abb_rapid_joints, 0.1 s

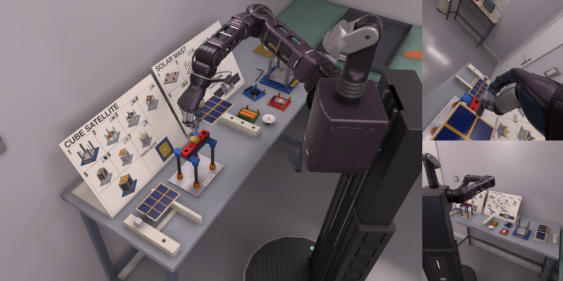R joints 109 54 -100 117 99 -52 4, 451 -86 285, 1 0 -100, 51 86 1, 15, tips 13 25 104, 20 53 105, 6 52 105, -9 35 47, -18 35 43. Torso joints 736. Base. Camera 347 788 1099, 4 -70 -71, -100 -6 0
MoveAbsJ [109.1,53.6,-100.3,117.5,99.4,-52.2,4.2], vmax, fine, tool0;
g_MoveTo 14.7;
Set_thumb [13.0,25.2,104.1];
Set_index [19.5,52.5,105.0];
Set_middle [5.6,52.4,104.5];
Set_ring [-8.5,35.5,47.1];
Set_little [-18.1,34.5,43.0];
Set_torso [735.7];
Set_base [0.0,0.0,0.0];

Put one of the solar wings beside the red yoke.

MoveAbsJ [107.4,63.6,-101.1,120.3,101.4,-53.3,-4.4], vmax, fine, tool0;
g_MoveTo 0.0;
Set_thumb [15.0,46.8,96.2];
Set_index [18.0,41.9,101.8];
Set_middle [4.4,42.8,100.2];
Set_ring [-8.8,34.8,47.6];
Set_little [-17.8,34.5,43.0];
Set_base [-0.1,-0.1,0.0];
